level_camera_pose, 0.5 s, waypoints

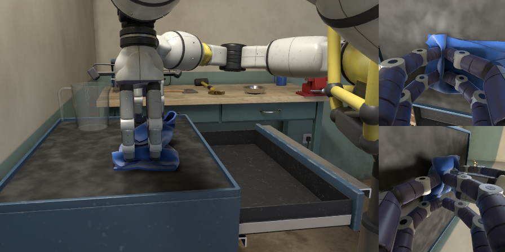R -113 204 951, 14 54 -83, 9 -84 -54, 2, tips 30 -14 233, 29 13 234, -29 11 232, -29 -10 232. L -109 250 763, 3 98 -21, -15 21 97, 3, tips 30 16 233, 29 -12 232, -29 -14 233, -29 14 233. Camera 1242, 0 24 97, 100 0 0
R472551488514554417509416446002t500500500i500500500m500500500r500500500 L473563441503598479485521597003t500500500i500500500m500500500r500500500

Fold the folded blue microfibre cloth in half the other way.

R472551488514554417508416446000t500508497i500486494m500490495r500510495 L473562441503598479485521596025t500510501i500487502m500488502r500511502
